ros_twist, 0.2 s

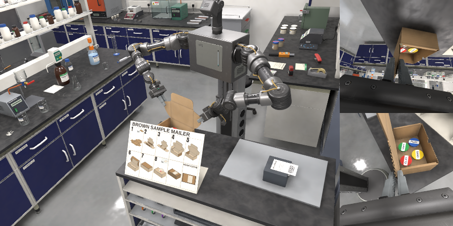R 416 -139 1044, 2 70 -71, 100 5 8, 8. L 405 163 1040, 8 -71 -70, 100 3 8, 10. Base. Camera 1415 1117 1995, -53 -65 -54, -73 68 -9

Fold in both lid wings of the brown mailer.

right_twist: {linear: {x: 0.007, y: 0.000, z: -0.001}, angular: {x: -0.02, y: 0.00, z: 0.32}}
right_gripper: {position: 0.009}
left_twist: {linear: {x: 0.009, y: 0.000, z: 0.005}, angular: {x: 0.04, y: 0.00, z: -0.32}}
left_gripper: {position: 0.013}
cmd_vel: {linear: {x: 0.000, y: 0.000}, angular: {z: 0.00}}
